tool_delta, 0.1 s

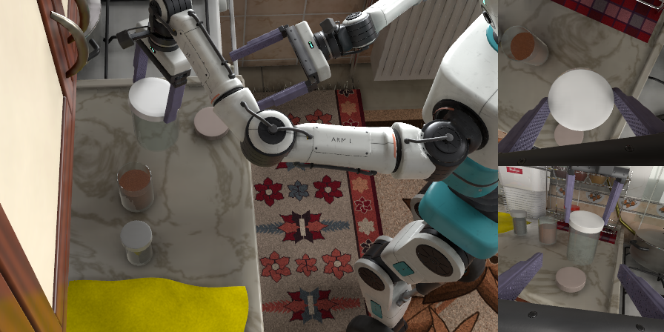R 52 1439 1019, -90 26 -34, -35 0 94, 128. L -137 1413 954, -16 98 -12, -59 0 81, 105. Camera 2478, 3 87 49, 100 -4 0

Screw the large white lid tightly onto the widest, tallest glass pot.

R500500500 L503501502500488500490
